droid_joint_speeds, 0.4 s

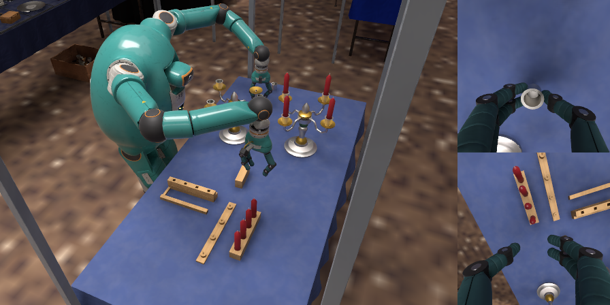R joints 77 77 -61 82 -86 94 52, 498 -412 1011, 0 0 -100, -87 49 0, 43, tips 0 -31 145, 12 30 147, -12 30 146. L joints 69 67 -77 98 -97 71 47, 453 293 824, 0 0 -100, 100 0 0, 19, tips 0 19 145, 12 -18 147, -12 -17 146. Torso joints 486. Base. Camera 550 -1329 1883, -12 74 -66, 99 14 -2

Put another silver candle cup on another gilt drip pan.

[0.00, 0.00, 0.00, 0.00, 0.00, 0.00, 0.00, 0.65, 0.000, 0.000, 0.000, 0.000, 0.000, 0.000, 0.000, 0.000, 0.000, 0.12, 0.03, 0.07, 0.09, 0.10, 0.17, 0.29, 0.97, 0.000, 0.000, 0.000, 0.000, 0.000, 0.000, 0.000, 0.000, 0.000, 0.000, 0.000, 0.000, 0.000]
